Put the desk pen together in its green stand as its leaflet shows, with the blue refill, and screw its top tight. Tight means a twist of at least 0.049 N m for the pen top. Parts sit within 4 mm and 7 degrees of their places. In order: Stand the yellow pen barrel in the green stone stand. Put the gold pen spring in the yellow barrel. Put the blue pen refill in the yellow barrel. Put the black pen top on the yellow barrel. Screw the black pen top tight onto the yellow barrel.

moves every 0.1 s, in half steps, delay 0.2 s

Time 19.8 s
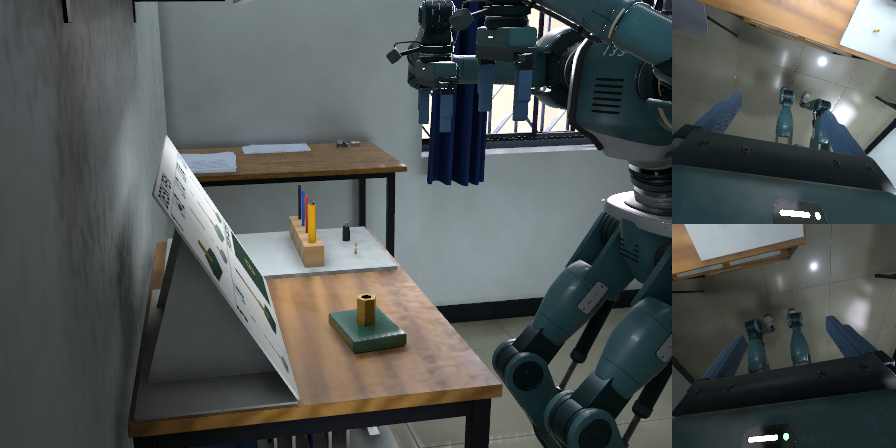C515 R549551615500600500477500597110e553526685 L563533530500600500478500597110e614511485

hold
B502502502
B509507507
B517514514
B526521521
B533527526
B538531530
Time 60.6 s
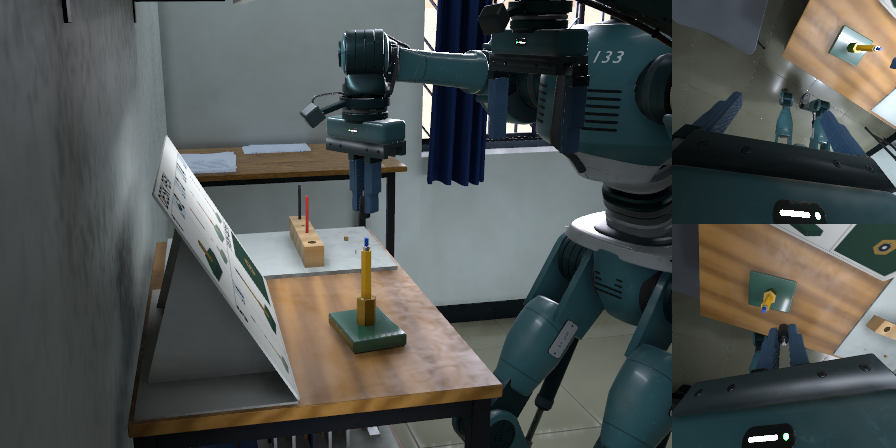C515 R509563495500600501427499569014e518515569 L556533462500600500454500589110e617511431

R496520489
hold
hold
hold
hold
hold
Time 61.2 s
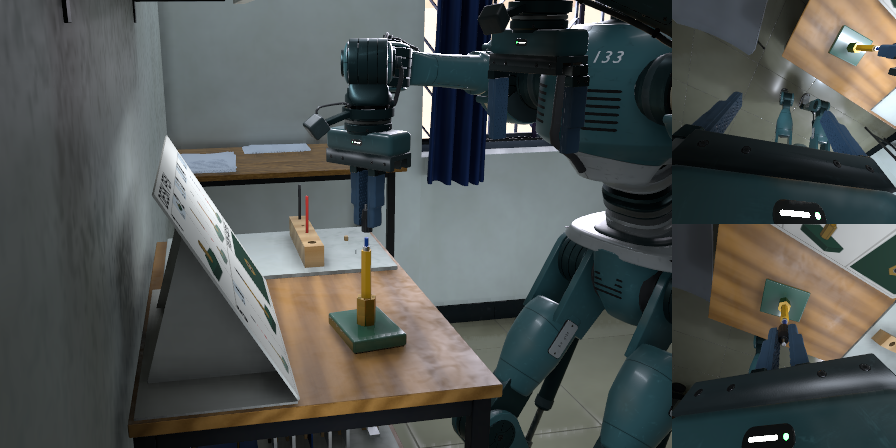C515 R509567490499600500425499566014e520517565 L556533462500600500454500589110e617511431

R500502500
R499508502
R499510502
R500510500
R500510500
R500510500
R500510500
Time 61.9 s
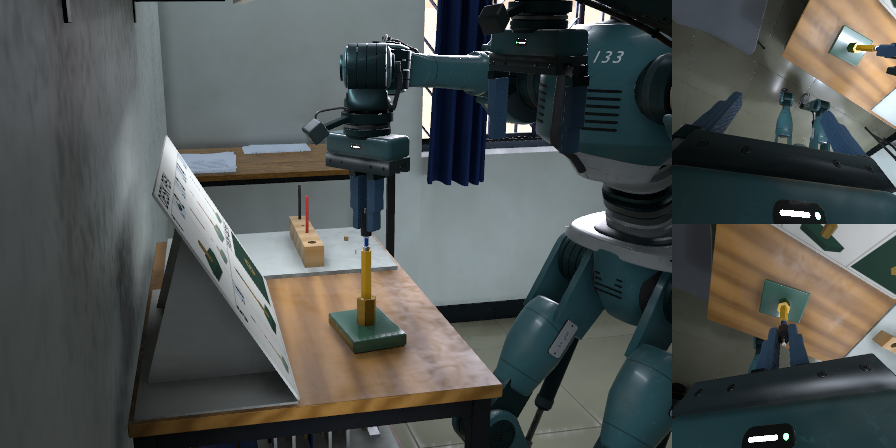C515 R509569491499600500425499566014e520518565 L556533462500600500454500589110e617511431

R500510500
R500510500
R500508500
R500506500
R500506500
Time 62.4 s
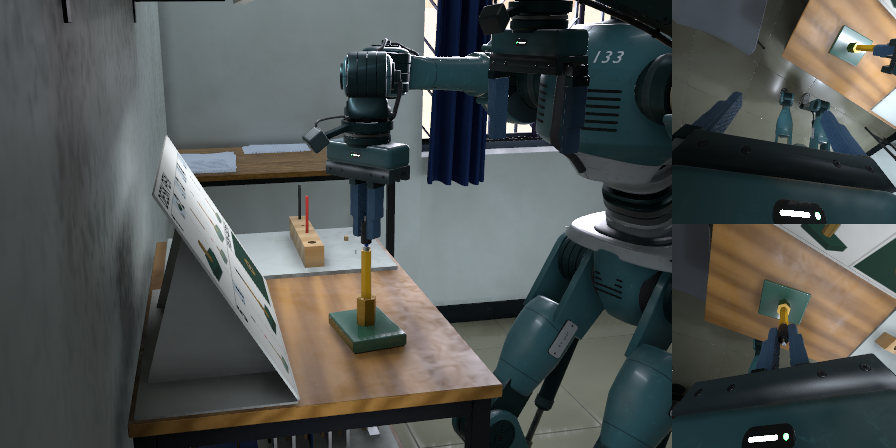C515 R509571491499600500425499566014e520519565 L556533462500600500454500589110e617511431

R500506500
R500504500
R500502500
hold
hold
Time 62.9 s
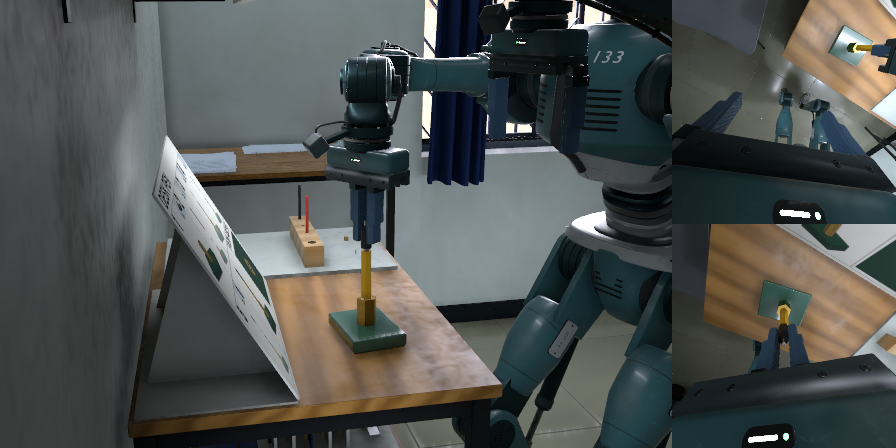C515 R509573491499600500425499566014e520520565 L556533462500600500454500589110e617511431

R500502500500546500500
R500504500500592500500
R500504500500608500500
R500504500500610500500
R500504500500612500500
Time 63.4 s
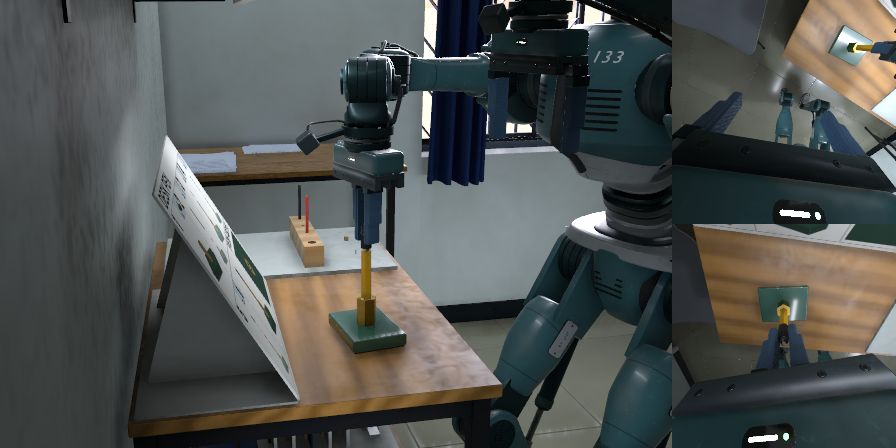C515 R509573491499600500469500595014e520520565 L556533462500600500454500589110e617511431

R500504500500612500500
R500504500500610500500
R499504502500610500500
R499504502500612500500
R500504500500612500500
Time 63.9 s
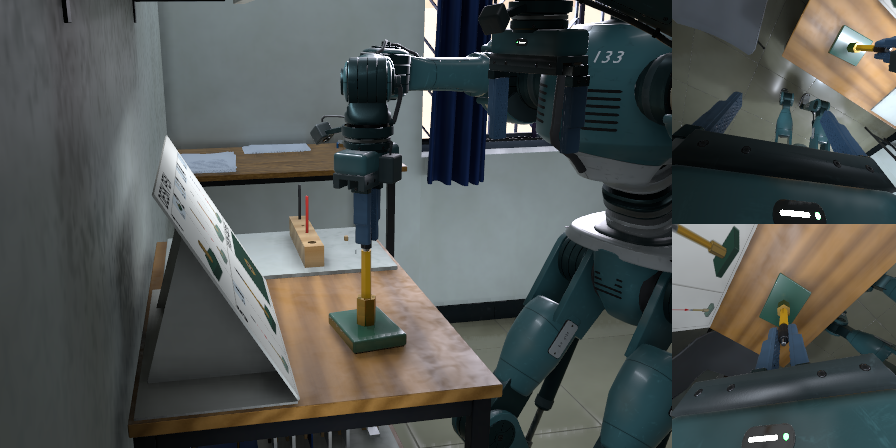C515 R509573490499600500565501576014e520519565 L556533462500600500454500589110e617511431

R500504500500612500500
R500504500500612500500
R499504502500610500500
R500504500501610498500
R500504500501612498500
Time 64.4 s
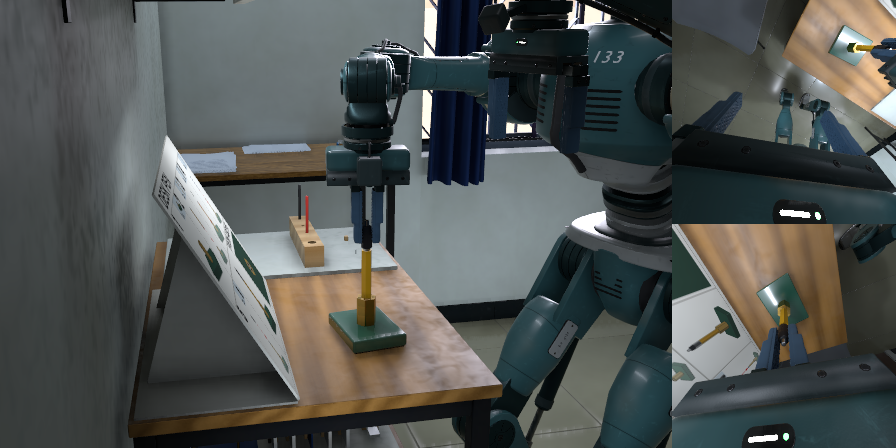C515 R509573490499600500599501484014e520519565 L556533462500600500454500589110e617511431

R502504501502612501500
R502504501500612500500
R500504500500610500500
R500504500500610500500
R500504500500612500500
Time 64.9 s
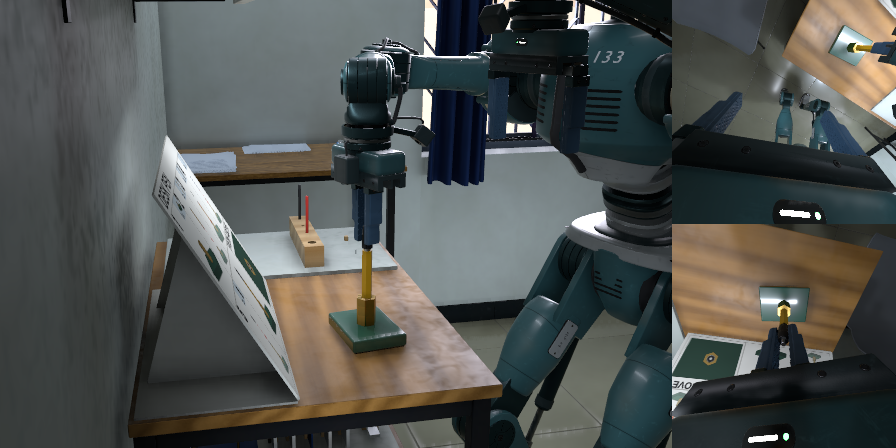C515 R509573490499600500537500407014e520518565 L556533462500600500454500589110e617511431

R500504500500612500500
R500504500500610500500
R500504500500610500500
R500504500500612500500
R500504500500612500500
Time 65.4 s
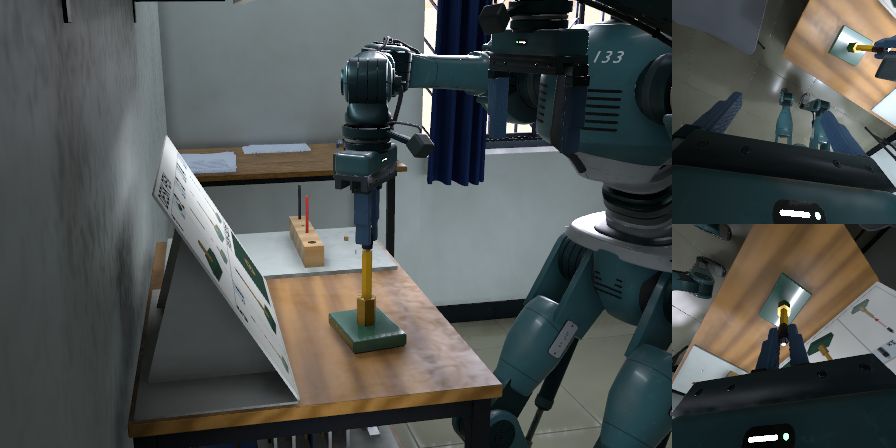C515 R509573490498600500440499420014e520518565 L556533462500600500454500589110e617511431

R500504500500604500500
R500504500500566500500
hold
hold
hold
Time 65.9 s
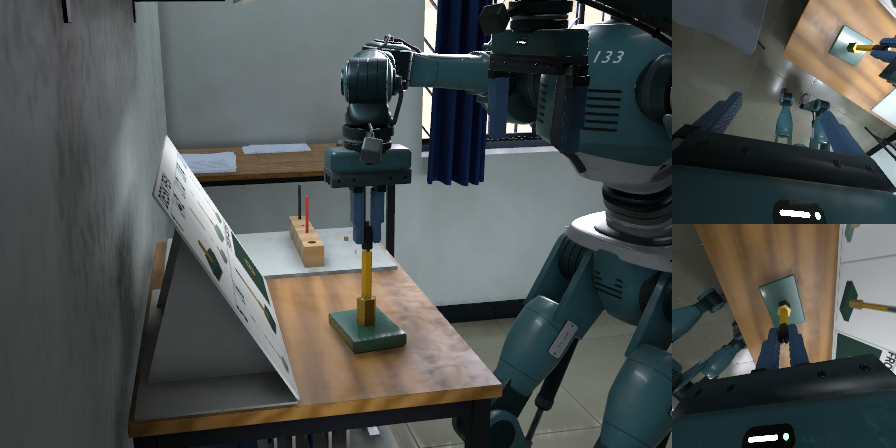C515 R509573490498600500403499477014e520517565 L556533462500600500454500589110e617511431

R499504502500502500515
R499504502500502500509
hold
R500504500
hold
hold
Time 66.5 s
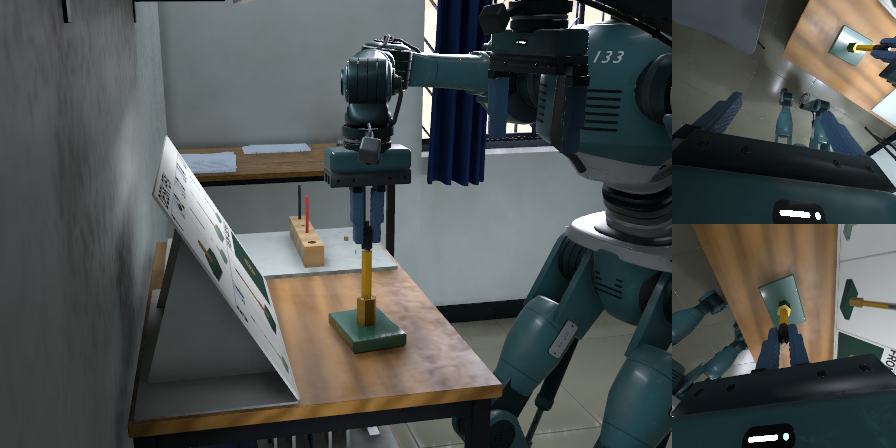C515 R509573491499600500402499478018e520517565 L556533462500600500454500589110e617511431

hold
hold
R500500500500474500500
R500500500501430498500
R500500500501400498500
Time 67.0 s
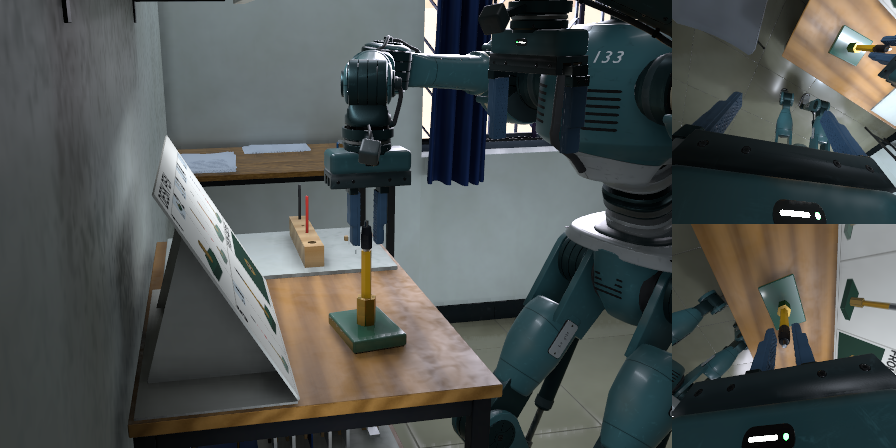C515 R509573490498600500404499471023e520517565 L556533462500600500454500589110e617511431

R500500500500392500500
R500500500500390500500
R500500500500390500500
R500500500500390500500
R500500500500390500500
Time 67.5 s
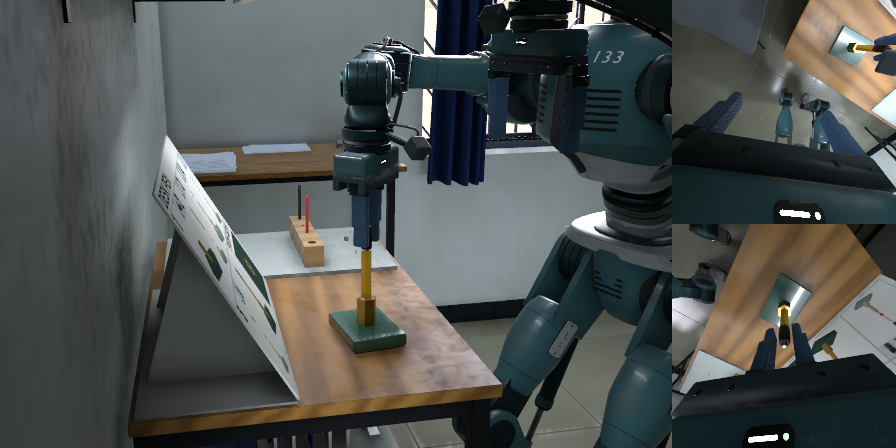C515 R509573491499600501471500404023e520518565 L556533462500600500454500589110e617511431

R500500500500388500500
R500500500501388498500
R500500500501390498500
R500500500500390500500
R500500500500390500500
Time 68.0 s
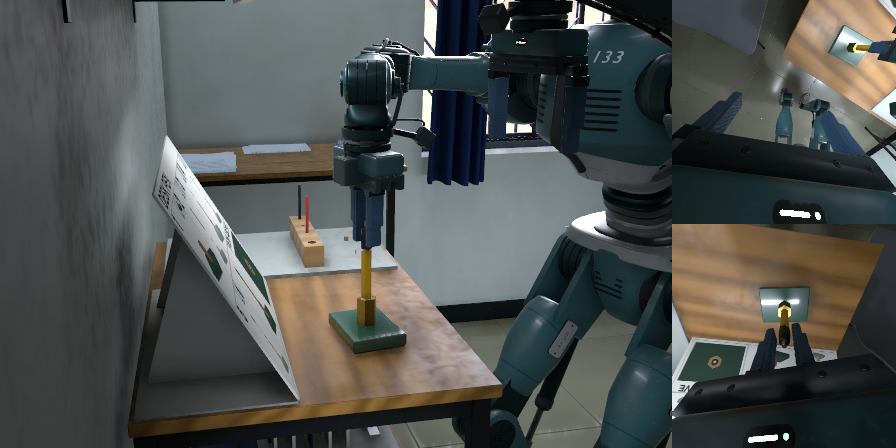C515 R509573490499600501567501426023e520519565 L556533462500600500454500589110e617511431

R500500500498390499500
R500500500498388499500
R500500500500388500500
R500500500502390501500
R500500500500390500500
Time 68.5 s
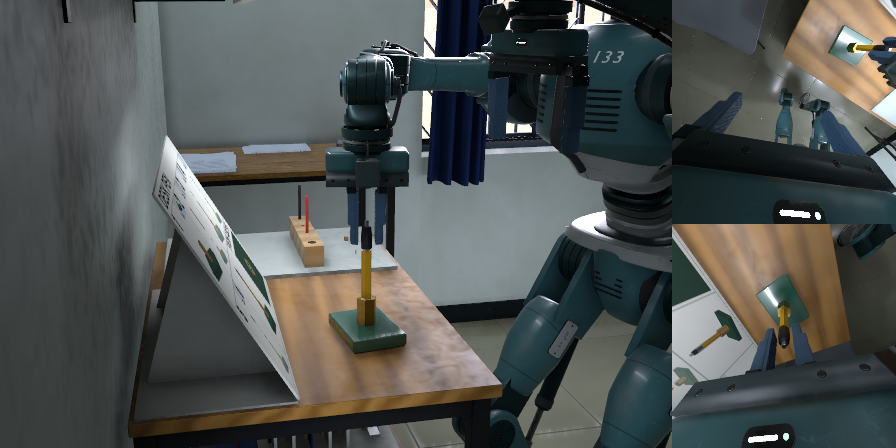C515 R509573491499600500598501520023e520519565 L556533462500600500454500589110e617511431

R500500500501390498500
R500500500501390498500
R500500500500390500500
R500500500500388500500
R500500500500388500500
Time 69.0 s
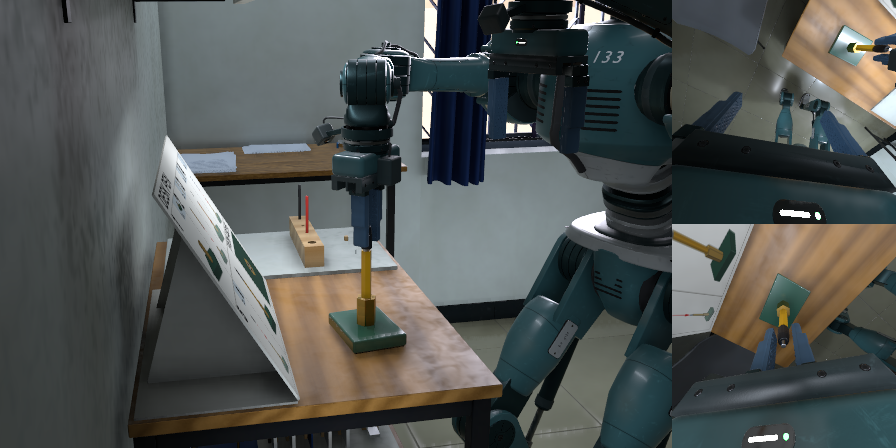C515 R509573491499600500533500594023e520520565 L556533462500600500454500589110e617511431

R500500500500390500500
R500500500500390500500
R500500500500390500500
R500500500500410500500
R498500499500446500500
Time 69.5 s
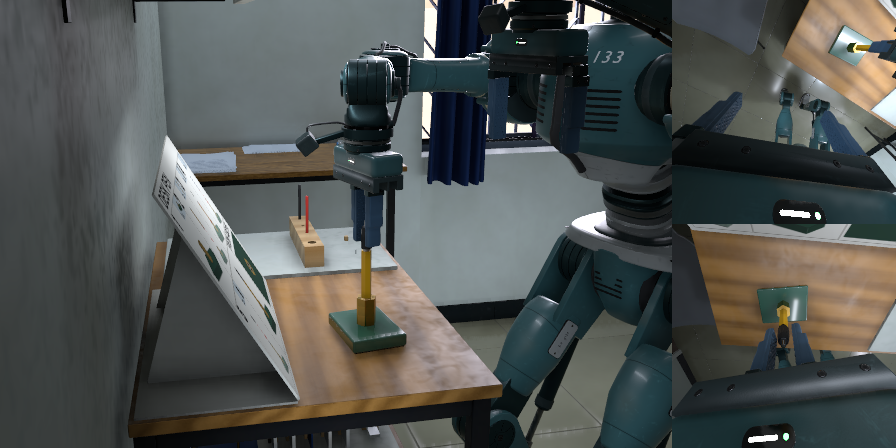C515 R509573491499600500436499577023e520520565 L556533462500600500454500589110e617511431

R498500499501476498500
hold
hold
hold
R500500500499500502477
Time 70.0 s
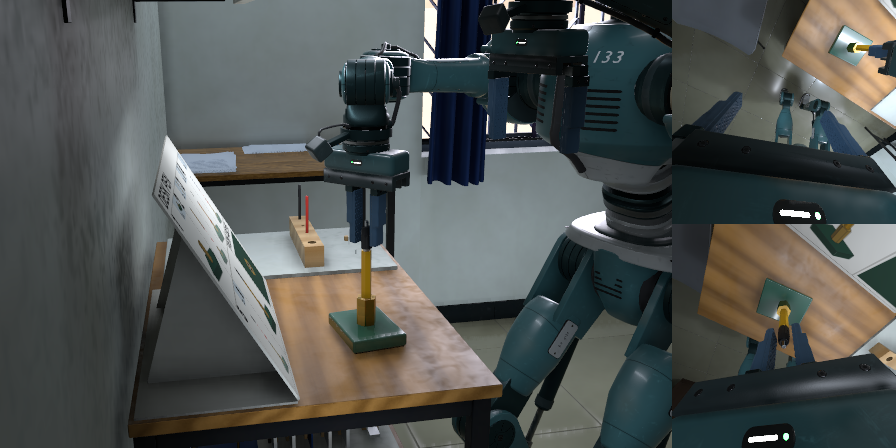C515 R509573490499600501419499558023e520520565 L556533462500600500454500589110e617511431

hold
R500500500500500500500
hold
R500500500500526500500
R500500500500570500500
R500500500500600500500
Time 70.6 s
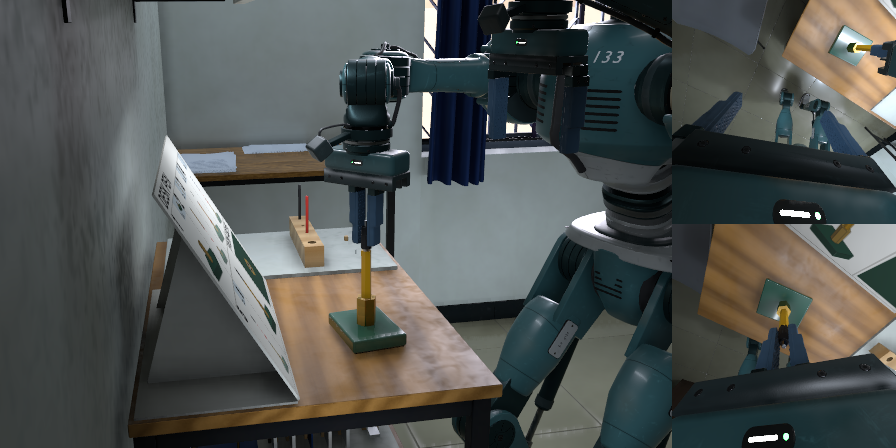C515 R509573490499600500420499560014e520520565 L556533462500600500454500589110e617511431

R500500500500610500500
R500500500500612500500
R500500500500612500500
R500500500500612500500
R500500500500612500500
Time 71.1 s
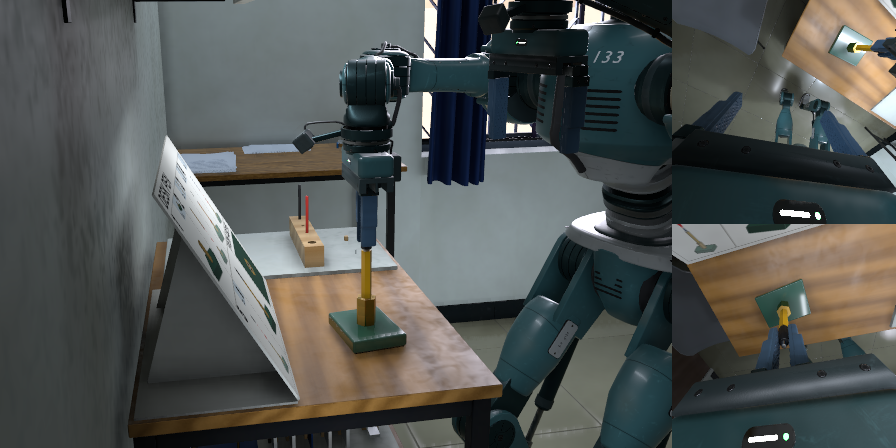C515 R509573490499600500501500600014e520520565 L556533462500600500454500589110e617511431

R500500500500612500500
R500500500500612500500
R500500500500612500500
R500500500502612501500
R500500500502612501500
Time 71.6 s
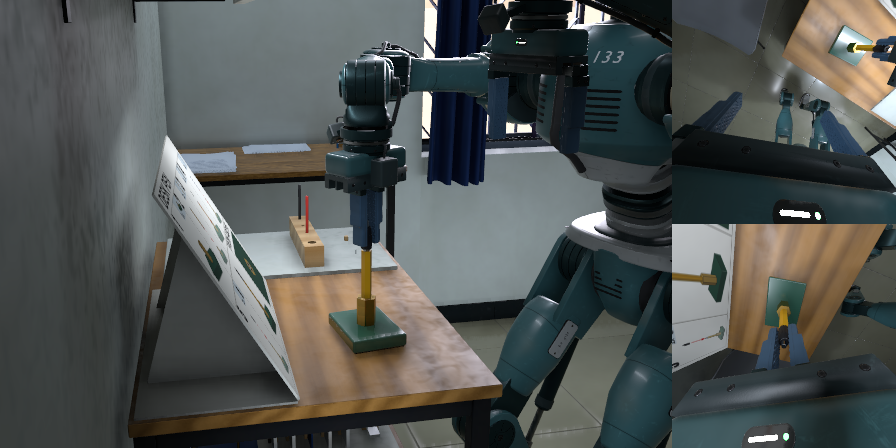C515 R509573490499600500587500549014e520520565 L556533462500600500454500589110e617511431

R500500500499612502500
R500500500499612502500
R500500500500612500500
R500500500500612500500
R500500500500612500500
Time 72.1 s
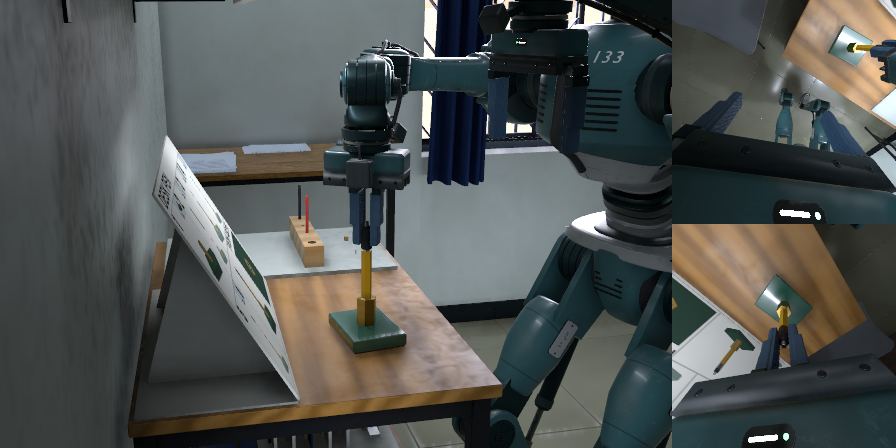C515 R509573490499600500586501449014e520519565 L556533462500600500454500589110e617511431

R500500500500612500500
R500500500502612501500
R500500500502612501500
R500500500500612500500
R499502502500612500500
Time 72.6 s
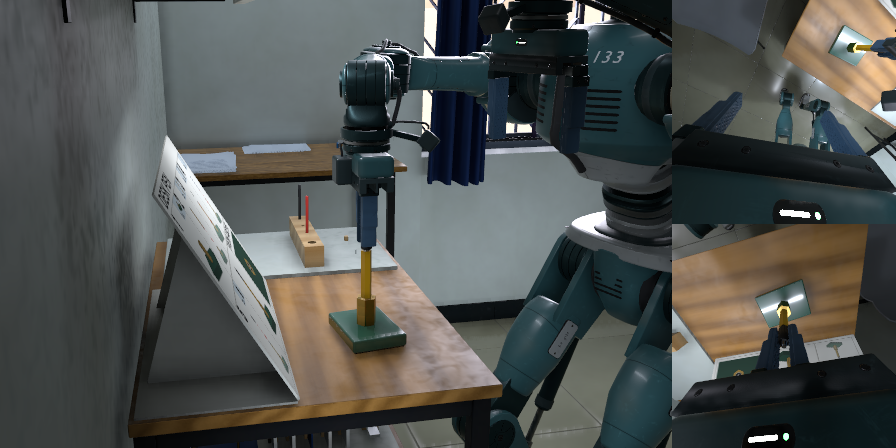C515 R509573490499600500500500400014e520519565 L556533462500600500454500589110e617511431

R500502500500612500500
R500502500500612500500
R500502500500612500500e501490498
R500500500500588500500
R500500500500542500500
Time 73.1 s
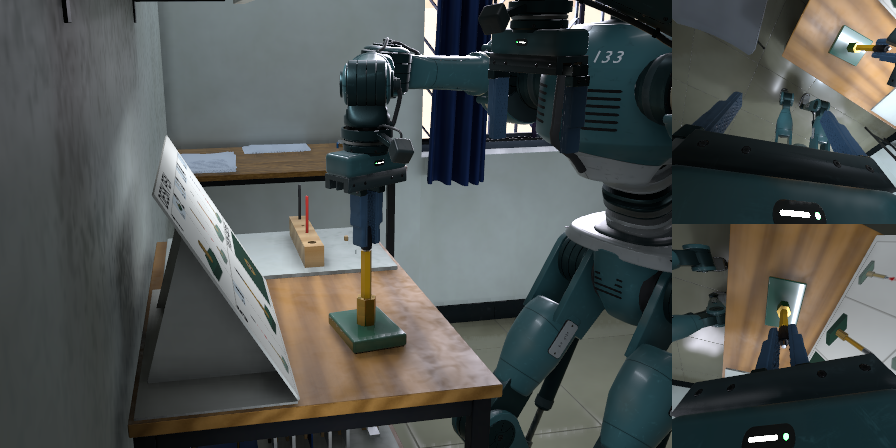C515 R509573490499600500413499450014e520517565 L556533462500600500454500589110e617511431

R500500500500510500500
hold
hold
R500500500500500500515
R500500500500500500509
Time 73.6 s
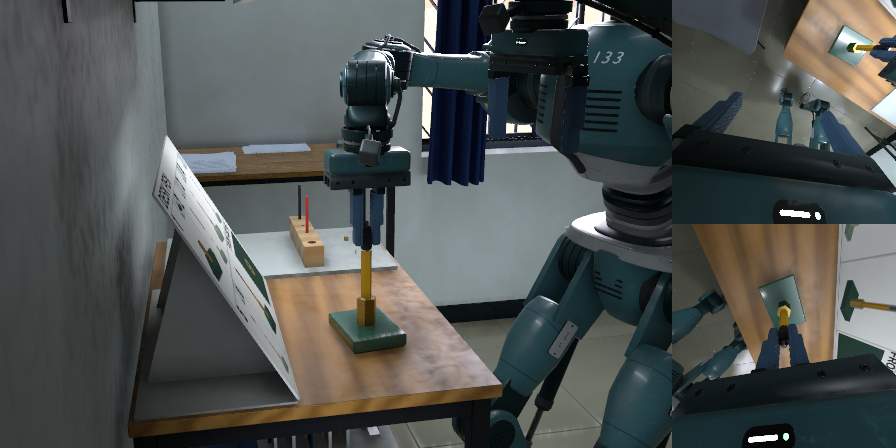C515 R509573490499600500403499477014e520517565 L556533462500600500454500589110e617511431

hold
hold
R500500500500476500500
R500500500500434500500
R500502500500404500500
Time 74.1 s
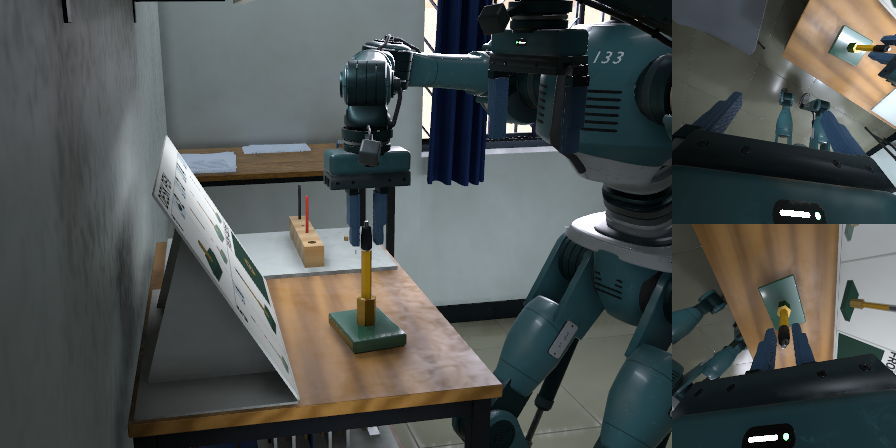C515 R509573490499600500404499471023e520517565 L556533462500600500454500589110e617511431

R500500500500394500500
R500500500500392500500
R500500500500392500500
R500500500502392501500
R500500500502392501500
